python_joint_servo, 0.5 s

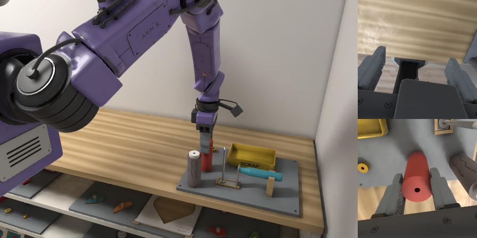R joints 133 26 4 97 -22 -44 -77, 508 -345 88, 0 0 -100, -99 -15 0, 40. L joints 129 -13 31 37 21 -113 66, 600 15 379, 0 0 -100, 0 -100 0, 94. Torso joints 805. Base. Camera -238 -583 537, 83 37 -42, 40 -92 -1
right.servo_j([2.317, 0.446, 0.063, 1.698, -0.378, -0.775, -1.343])
right.gripper.move(0.040)
left.servo_j([2.251, -0.221, 0.546, 0.647, 0.359, -1.977, 1.151])
left.gripper.move(0.094)
torso.move(0.805)
base.move(0.000, 0.000, 0.000)

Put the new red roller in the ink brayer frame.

right.servo_j([2.628, 0.447, -0.018, 1.772, -0.229, -1.013, -1.212])
right.gripper.move(0.029)
left.servo_j([2.250, -0.222, 0.546, 0.644, 0.360, -1.978, 1.152])
